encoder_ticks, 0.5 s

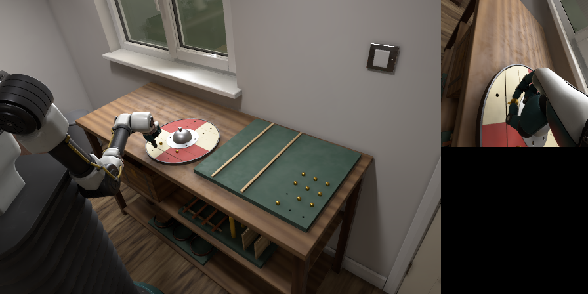R joints 13 4 85 9 -57 -27, 533 -251 50, 12 -18 -98, 93 37 5, 3, tips 18 34 106, 19 58 108, 7 44 66, -10 42 59, -22 41 53. Torso joints 460. Base. Camera -532 -626 814, 79 7 -60, 0 -99 -11
2193,2088,3012,2153,1405,1736,3,18,34,106,19,58,108,7,44,66,-10,42,59,-22,41,53,460,0,0,2048

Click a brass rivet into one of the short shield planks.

2215,2065,2966,2163,1425,1689,1,18,36,105,18,55,107,7,44,66,-10,42,59,-22,41,53,460,0,0,2048
